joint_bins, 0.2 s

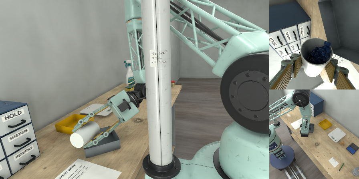R joints -48 54 135 84 69 110, 118 563 1006, -78 51 -35, -2 -58 -82, 61. Torso joints 219. Camera -354 115 1352, 88 39 -27, 39 -92 -7

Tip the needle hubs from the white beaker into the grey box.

129 131 125 125 133 143 74 128
